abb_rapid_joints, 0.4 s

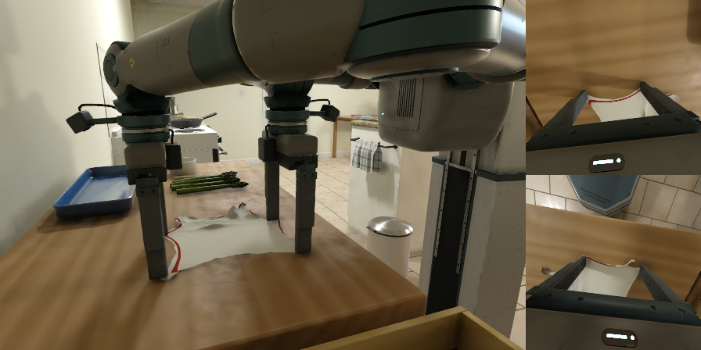R joints 92 -16 -98 85 -89 82 -91, 449 244 13, 1 0 -100, -21 98 0, 128. L joints 88 43 -93 91 89 -86 -122, 656 286 13, -1 0 -100, 18 -98 0, 126. Torso joints 676. Base. Camera 539 742 235, -10 -96 -24, -99 11 -2
T_ROB_R: MoveAbsJ [91.5,-15.8,-97.6,85.3,-88.6,82.1,-91.0], vmax, fine, tool0;
T_ROB_R: g_MoveTo 127.6;
T_ROB_L: MoveAbsJ [88.4,43.3,-93.4,90.8,89.0,-85.7,-122.1], vmax, fine, tool0;
T_ROB_L: g_MoveTo 125.6;
Set_torso [676.4];
Set_base [0.0,0.0,0.0];

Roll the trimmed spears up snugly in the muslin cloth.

T_ROB_R: MoveAbsJ [91.2,-15.8,-97.9,86.7,-88.4,82.0,-89.8], vmax, fine, tool0;
T_ROB_R: g_MoveTo 128.0;
T_ROB_L: MoveAbsJ [88.0,43.3,-93.6,90.7,88.2,-85.1,-122.2], vmax, fine, tool0;
T_ROB_L: g_MoveTo 126.1;
Set_base [0.0,0.1,0.0];
